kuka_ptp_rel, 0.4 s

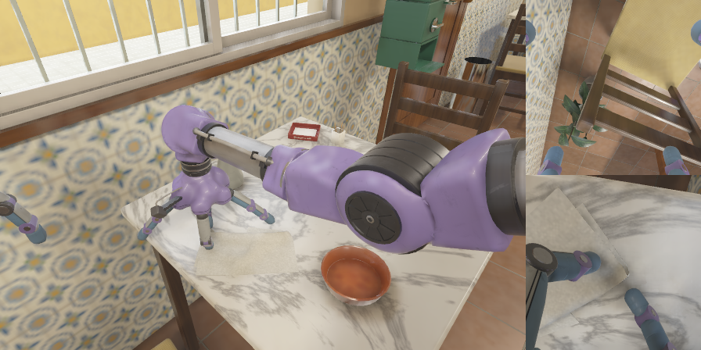R joints 51 4 34 34 -102 68, 743 -309 773, 0 0 -100, 77 -64 0, 45, tips 0 -32 179, 146 0 158, 0 32 179, -146 0 157. L joints 76 -15 19 30 -114 114, 798 74 998, 6 5 -100, -47 -88 -7, 195, tips 0 110 179, 110 0 179, 0 -110 179, -110 0 179. Camera 269 5 1326, 56 -60 -58, -74 -67 -3

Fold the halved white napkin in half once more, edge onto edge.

R: PTP_REL {A1 -2.84, A2 0.62, A3 10.24, A4 5.69, A5 -10.38, A6 4.09}
R: GRIP(44.6)
